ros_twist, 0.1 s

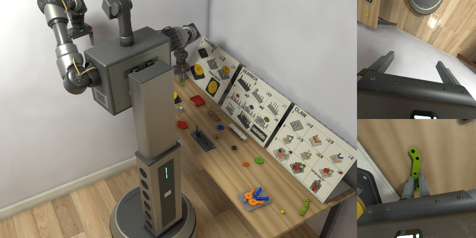R 414 -635 13, 0 0 -100, 35 94 0, 13. L 538 -13 460, 0 0 -100, 0 100 0, 110. Base. Camera -1207 786 1449, 58 -50 -64, -66 -75 -2

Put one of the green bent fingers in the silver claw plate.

right_twist: {linear: {x: 0.000, y: -0.003, z: 0.019}, angular: {x: 0.00, y: 0.00, z: 0.00}}
right_gripper: {position: 0.000}
left_twist: {linear: {x: 0.000, y: 0.000, z: 0.000}, angular: {x: 0.00, y: 0.00, z: 0.00}}
left_gripper: {position: 0.110}
cmd_vel: {linear: {x: 0.000, y: 0.000}, angular: {z: 0.00}}
